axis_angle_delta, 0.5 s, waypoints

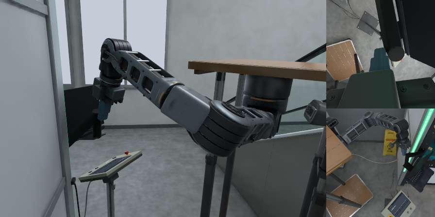R 699 -420 1338, 0 -33 -94, 0 -94 33, 0. Camera 1123 124 1558, -79 -55 -27, -58 81 4

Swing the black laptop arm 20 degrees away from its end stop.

position: -0.2 -1.3 0.0; rotation: -0.98 -0.18 0.12 0.4; gripper: 0.1
